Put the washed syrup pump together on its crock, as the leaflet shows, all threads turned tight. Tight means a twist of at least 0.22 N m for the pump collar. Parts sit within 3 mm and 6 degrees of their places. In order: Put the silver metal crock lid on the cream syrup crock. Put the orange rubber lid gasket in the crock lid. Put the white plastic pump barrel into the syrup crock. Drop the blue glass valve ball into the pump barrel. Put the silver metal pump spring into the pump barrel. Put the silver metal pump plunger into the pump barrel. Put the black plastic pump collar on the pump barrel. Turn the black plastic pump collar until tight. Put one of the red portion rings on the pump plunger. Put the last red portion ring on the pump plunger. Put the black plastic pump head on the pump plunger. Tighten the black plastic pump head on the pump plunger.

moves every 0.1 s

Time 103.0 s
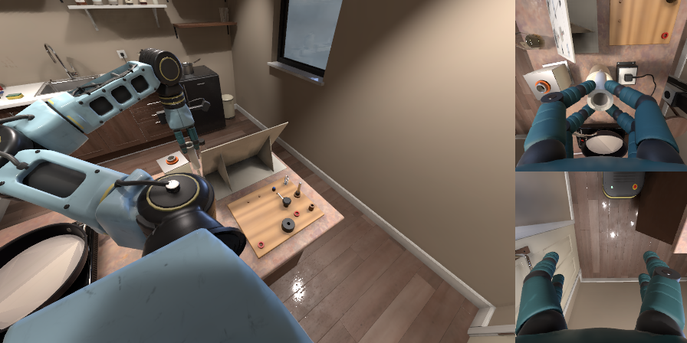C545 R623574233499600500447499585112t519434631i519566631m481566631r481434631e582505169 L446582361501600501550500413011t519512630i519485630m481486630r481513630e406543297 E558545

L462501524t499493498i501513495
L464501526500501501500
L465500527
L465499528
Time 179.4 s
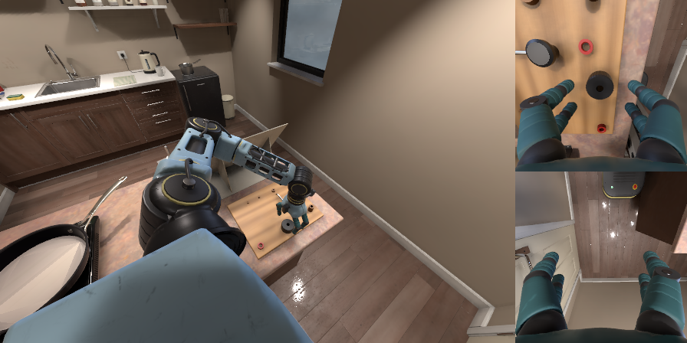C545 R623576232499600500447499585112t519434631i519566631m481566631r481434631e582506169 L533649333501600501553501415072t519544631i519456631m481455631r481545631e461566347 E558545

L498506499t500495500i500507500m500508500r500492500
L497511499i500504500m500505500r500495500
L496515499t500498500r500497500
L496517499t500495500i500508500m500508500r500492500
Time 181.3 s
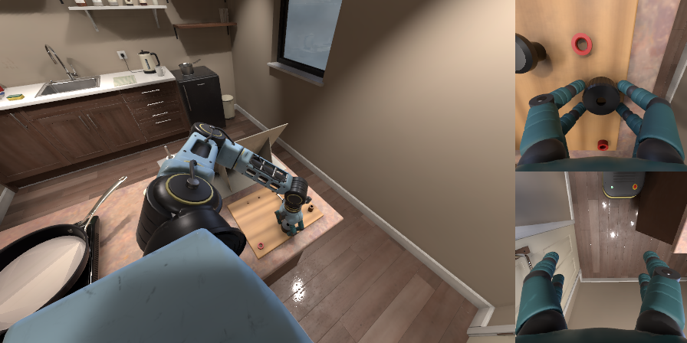C545 R623576232499600500447499585112t519434631i519566631m481566631r481434631e582506169 L532660333501600502553501415042t519529631i519472631m481472631r481528631e463570347 E558545

Lt500501500i500498500m500498500r500502500
hold
Lm500497501
hold
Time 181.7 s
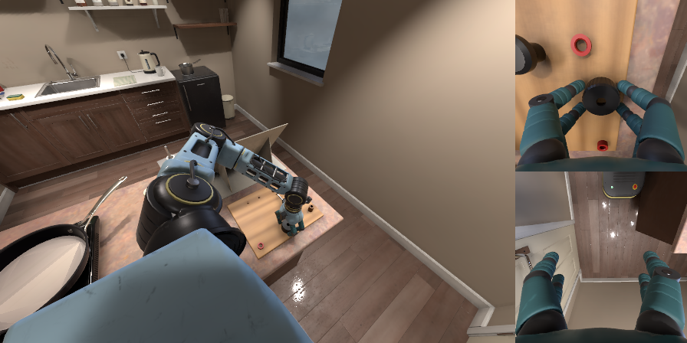C545 R623576232499600500447499585112t519434631i519566631m481566631r481434631e582506169 L532660333501600502553501415043t519530631i519470631m481470631r481529631e463570347 E558545

Lt500495500i500504500m500504500r500496500
Lt500495500m500505500
hold
Lt500496500i500504500m500502500r500501500
Li500504500m500505499r500495500
Lt500492498i500513497m500514496r500486497
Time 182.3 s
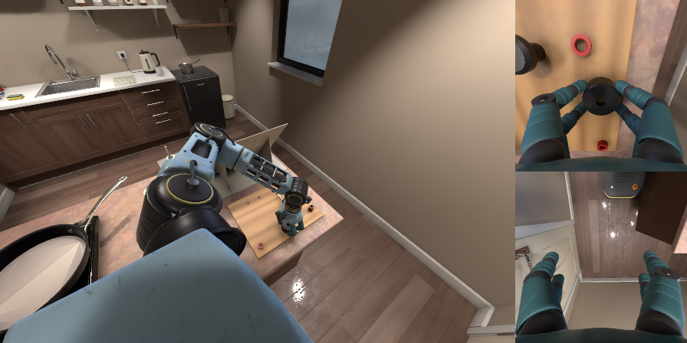C545 R623576232499600500447499585112t519434631i519566631m481566631r481434631e582506169 L532660333501600502553501415036t519526631i519474631m481473631r481527631e463570347 E558545

Lt500487496i500520494m500521493r500479494
Lt500490497i500516495m500517495r500484495
hold
Li500516495r500484495
Lm500517495
Lt500490497i500517495r500483495
Lm500518495
Li500518494r500482494
Lm500519494
L499499499t499489497i500519494r500481494
L499497499m500520494
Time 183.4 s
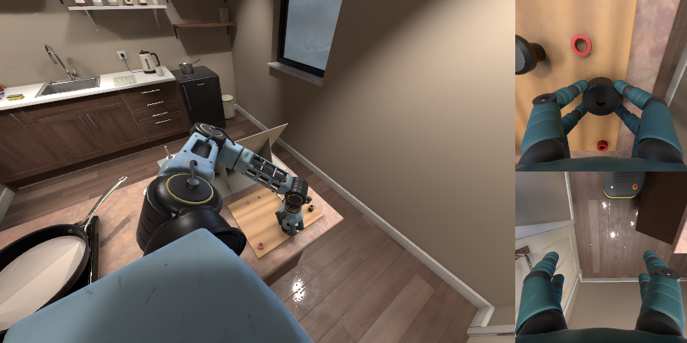C545 R623576232499600500447499585112t519434631i519566631m481566631r481434631e582506169 L532660333501600502553501415032t519524630i519475631m481475631r481525631e463570347 E558545

L499494498r500480494
L499489498t500488496i500520493r500480493
L499486499m500521493r500479493
L499484499i500521493
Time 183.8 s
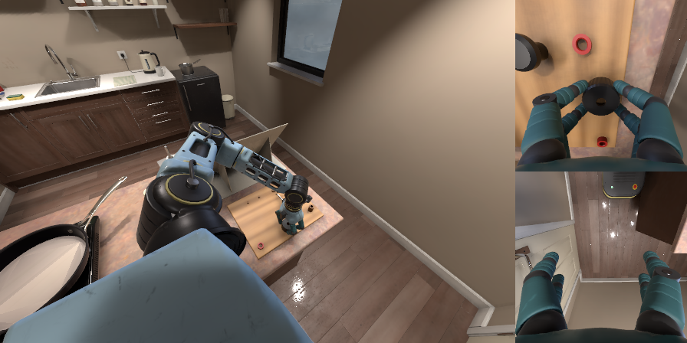C545 R623576232499600500447499585112t519434631i519566631m481566631r481434631e582506169 L532657332501600502553501415032t519524630i519475631m481475631r481525631e462569347 E558545

L500484499t499488496m500522492
L500488499i500522492r500478492
hold
hold
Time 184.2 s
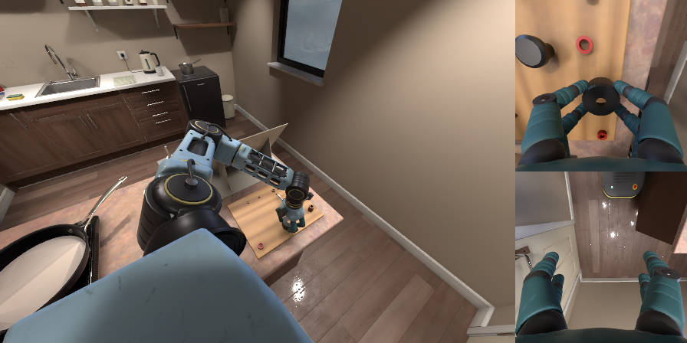C545 R623576232499600500447499585112t519434631i519566631m481566631r481434631e582506169 L532654332501600502553501415032t519524630i519475631m481475631r481525631e461568347 E558545

hold
L499499499
hold
L499498499
L500493499
L500484499
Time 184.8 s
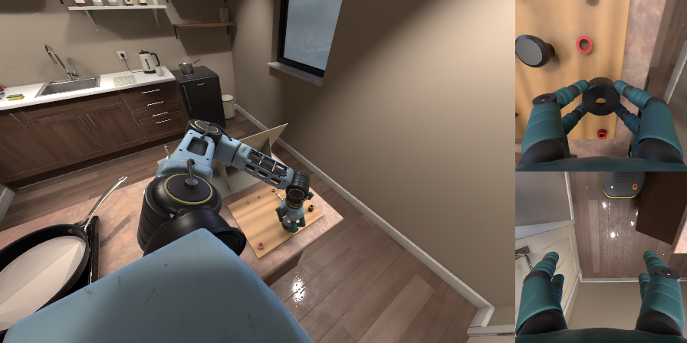C545 R623576232499600500447499585112t519434631i519566631m481566631r481434631e582506169 L532653332501600502553501415032t519524630i519475631m481475631r481525631e461568347 E558545

L499473499
L498463500
L495458501
L492457502500499501500
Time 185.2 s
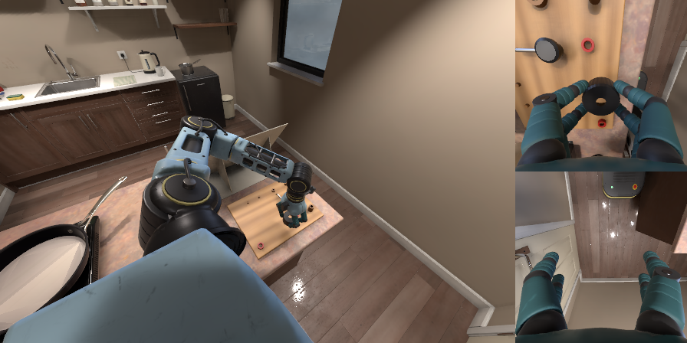C545 R623576232499600500447499585112t519434631i519566631m481566631r481434631e582506169 L532643332502600502553501415032t519524630i519475631m481475631r481525631e458564347 E558545

L484459506500496501500
L477462510500493501500
L471465514500491501500
L468466515499490501500
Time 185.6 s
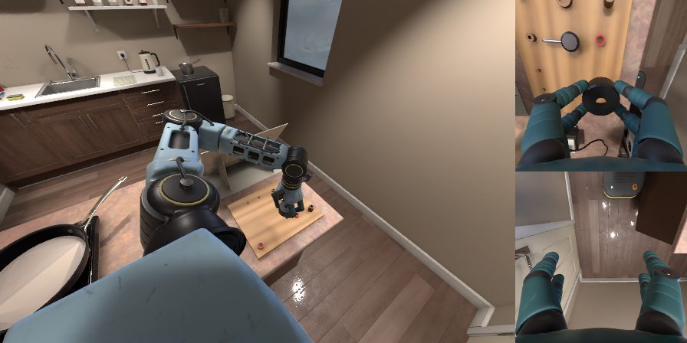C545 R623576232499600500447499585112t519434631i519566631m481566631r481434631e582506169 L526630336501600502558501419032t519524630i519475631m481475631r481525631e450559346 E558545

L467467515499489501500
L466468514499489500500
L466469514500489500500
L466469514500489501500
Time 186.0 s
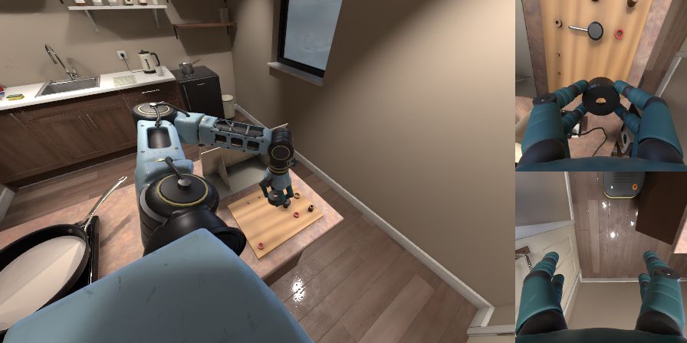C545 R623576232499600500447499585112t519434631i519566631m481566631r481434631e582506169 L516620341501600501567500426032t519524630i519475631m481475631r481525631e438552341 E558545

L466469515500489501500
L466468515500489501500e471492478
L466468515500490501500
L466468515500490501500
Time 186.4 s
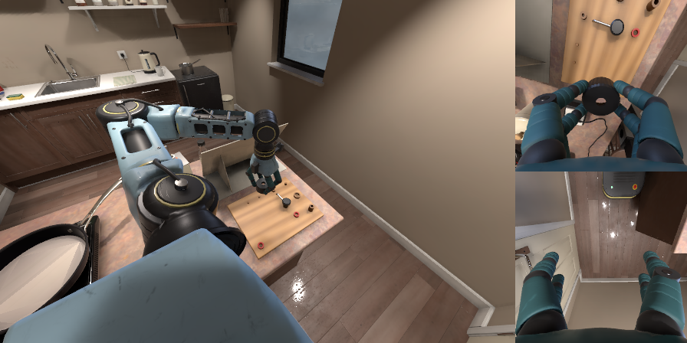C545 R623575232499600500447499585112t519434631i519566631m481566631r481434631e582505169 L505610346501600502576501435032t519524630i519475631m481475631r481525630e428548333 E558545

L466469515499490501500
L465469515499489501500
L465470515500489501500
L466471515500489500500e483499480
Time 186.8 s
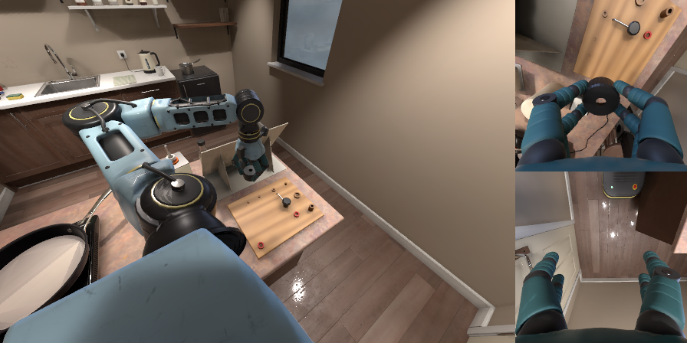C545 R623575232499600500447499585112t519434631i519566631m481566631r481434631e582505169 L495600352500600501583500444032t519524630i519475631m481475631r481525630e421546326 E558545

L464475514500488500500
L462479514500486500500
L459484513500483501500
L457488513500482501500
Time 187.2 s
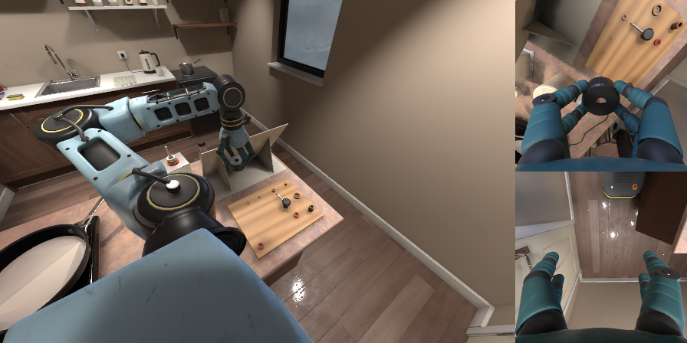C545 R623576232499600500447499585112t519434631i519566631m481566631r481434631e582506169 L485594356501600501589500454032t519524630i519475631m481475631r481525630e415546318 E558545

L456490513500481501500
L455491513500480501500e488500477
L454491514500480501500
L454492515500480501500
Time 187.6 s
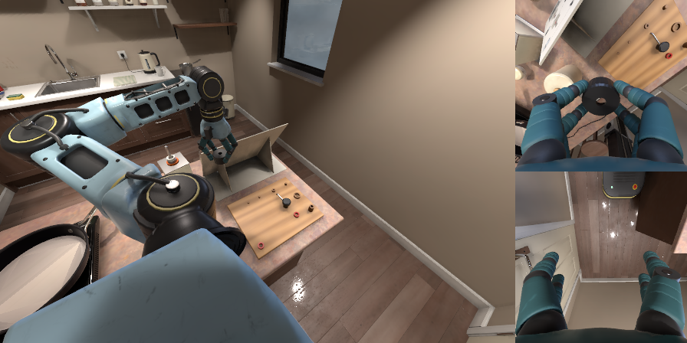C545 R623575232499600500447499585112t519434631i519566631m481566631r481434631e582506169 L469590362500600501597500477032t519524630i519476631m481475630r481525630e411545311 E558545

L454491515500480500500
L454492515500480500500
L455492514501480501500
L457493514501480501500
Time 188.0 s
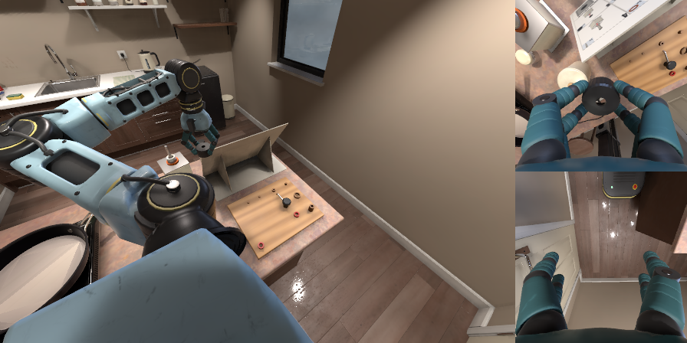C545 R623575232499600500447499585112t519434631i519566631m481566631r481434631e582506169 L456588367500600500600500496032t519524630i519475631m481475630r481525630e409544305 E558545

L459495515501480501500e498499494
L461498516500479501500
L462501517500478501500
L462503518500477501500
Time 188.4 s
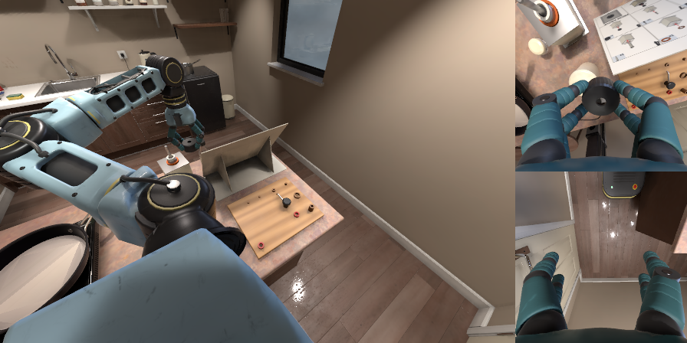C545 R623575232499600500447499585112t519434631i519566631m481566631r481434631e582506169 L441587373500600500598500522032t519524630i519475631m481475630r481525630e408544304 E558545

L462503519501477501500
L463503519501477501500
L464503519501477501500
L464503519501477501500
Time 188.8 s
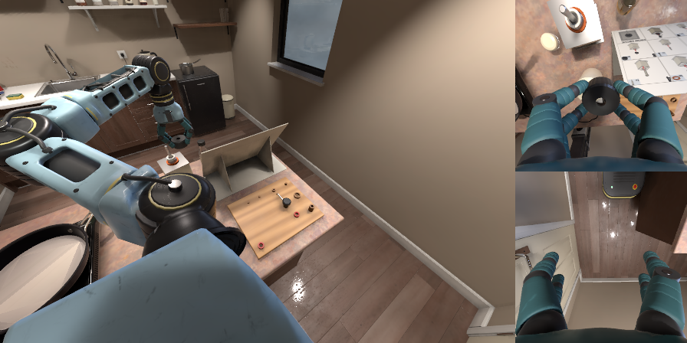C545 R623575232499600500447499585112t519434631i519566631m481566631r481434631e582506169 L429588380499600500589501546032t519524630i519475631m481475630r481525630e409543306 E558545

L465503519501477501500
L467504520501477501500
L468506520501478501500
L470509520501478501500
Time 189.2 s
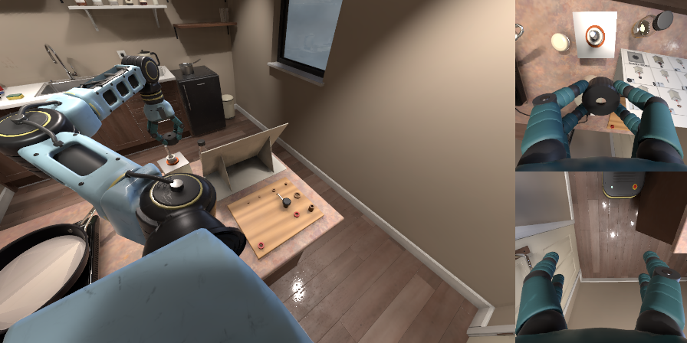C545 R623575232499600500447499585112t519434631i519566631m481566631r481434631e582506169 L419590386499600499577501564032t519524630i519475631m481475630r481525630e411543310 E558545

L472512520501477501500
L473513521501477501500t500488497m500521493
L475515521501477501500
L476517521501478501500
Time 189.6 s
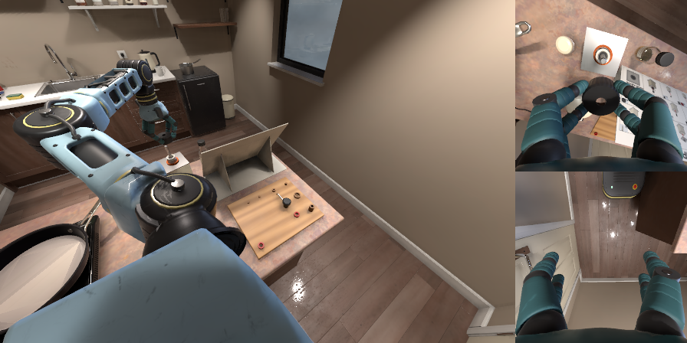C545 R623575232499600500447499585112t519434631i519566631m481566631r481434631e582506169 L409594394499600499556501583032t519524630i519476631m481476630r481525630e414544316 E558545

L480521517501480501500
L484525513501483501500
L490529508501487501500
L494529504501491500500
